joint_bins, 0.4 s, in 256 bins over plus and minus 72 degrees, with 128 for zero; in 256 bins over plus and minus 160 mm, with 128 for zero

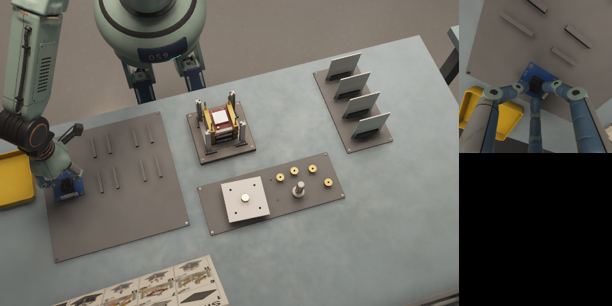R joints 37 35 96 7 44 -43, 406 -322 52, 0 1 -100, 100 1 0, 26, tips 0 -21 147, 18 11 146, -18 10 146. Torso joints 280. Base. Camera 934 -64 1136, -39 12 -91, 29 96 0

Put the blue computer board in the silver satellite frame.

129 129 127 128 128 129 45 128 128 128 128 128 128 128 128 128 128 128 128 128
